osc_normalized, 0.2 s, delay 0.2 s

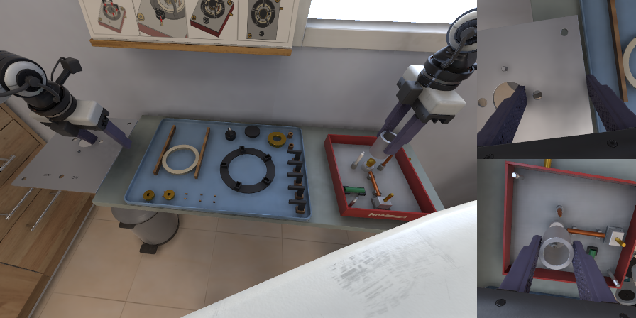R 352 -501 128, 0 0 -100, -91 42 0, 43. L 632 169 89, 28 -13 -95, -43 -90 0, 81. Base. Head -20 52. Camera 141 -26 518, 58 -21 -79, -34 -94 0

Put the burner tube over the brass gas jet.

[-0.004, 0.001, -0.058, 0.000, 0.000, 0.000, 0.41, 0.000, 0.000, 0.000, 0.000, 0.000, 0.000, -0.12, 0.000, 0.000, 0.000, 0.000, 0.000]
